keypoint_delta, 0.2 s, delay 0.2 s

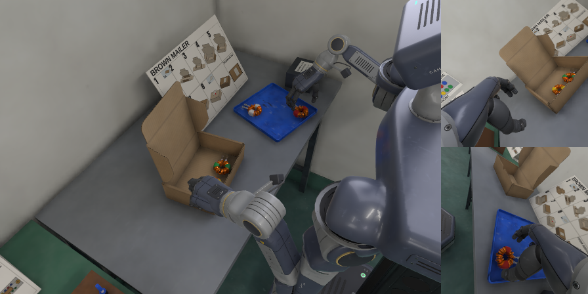R 257 856 948, 0 100 0, -95 0 -32, 73, tips 15 3 125, 23 90 126, 6 90 126, -10 40 66, -22 39 59. L -73 724 454, -25 94 23, 68 34 -65, 60, tips 15 -9 124, 24 -84 125, 6 -85 125, -10 -41 66, -21 -39 60. Base. Camera 922, -4 75 66, 100 6 0

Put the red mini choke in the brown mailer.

R499508501495501498503501501t500500500m500500500r500500500l501500499 L500500500497498503503501497t500500500i500500500l500500500 B500500500
